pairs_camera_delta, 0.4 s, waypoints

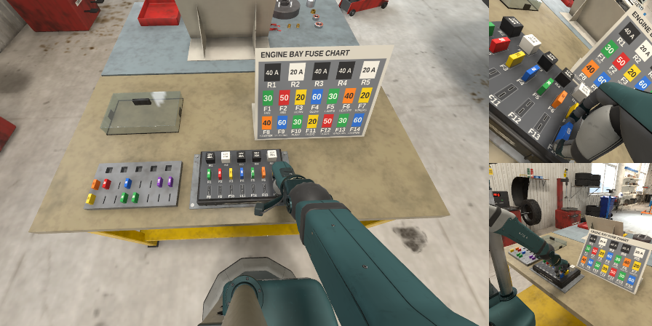R 95 68 579, 0 46 89, -4 -89 46, 13, tips 16 28 124, 16 66 125, 6 45 62. Base. Head 88 62. Camera 613, 0 -47 -88

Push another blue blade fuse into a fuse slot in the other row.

position x=+0 y=+4 z=+6 rotation rx=-0.2 ry=+0.0 rz=+0.0 grip=-13 thumb thumb_x=+2 thumb_y=+16 thumb_z=-4 index index_x=+2 index_y=-15 index_z=-4 middle middle_x=+0 middle_y=+0 middle_z=+0
